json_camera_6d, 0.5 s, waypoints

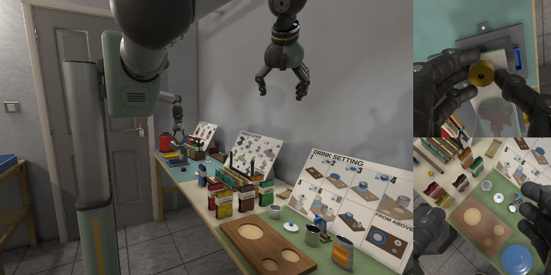R 215 -136 571, 22 64 74, 94 6 -33, 79, tips 0 -49 145, 23 47 146, 0 47 147, -23 48 147. L -199 35 1466, 4 98 19, -100 6 -8, 24, tips 0 21 145, 23 -11 145, 0 -21 147, -23 -11 145. Base. Camera 1296, -1 -98 -19
{"right": {"position": [0.215, -0.136, 0.571], "rotation": [0.255, -0.765, 0.592, 0.942, 0.059, -0.329], "gripper": 0.079, "thumb": [0.000, -0.049, 0.145], "index": [0.023, 0.047, 0.146], "middle": [0.000, 0.047, 0.147], "ring": [-0.023, 0.048, 0.147]}, "left": {"position": [-0.199, 0.035, 1.466], "rotation": [0.090, 0.184, -0.979, -0.995, 0.060, -0.080], "gripper": 0.024, "thumb": [0.000, 0.021, 0.145], "index": [0.023, -0.011, 0.145], "middle": [0.000, -0.021, 0.147], "ring": [-0.023, -0.011, 0.145]}, "base": [0.000, 0.000, 0.000]}

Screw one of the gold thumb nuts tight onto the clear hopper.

{"right": {"position": [0.215, -0.136, 0.571], "rotation": [0.253, -0.765, 0.592, 0.943, 0.058, -0.328], "gripper": 0.079, "thumb": [0.000, -0.049, 0.145], "index": [0.023, 0.047, 0.146], "middle": [0.000, 0.047, 0.147], "ring": [-0.023, 0.047, 0.147]}, "left": {"position": [-0.203, 0.033, 1.486], "rotation": [0.089, 0.172, -0.981, -0.995, 0.061, -0.080], "gripper": 0.031, "thumb": [0.000, 0.025, 0.145], "index": [0.023, -0.017, 0.146], "middle": [0.000, -0.024, 0.146], "ring": [-0.023, -0.016, 0.146]}, "base": [0.000, 0.000, -0.001]}
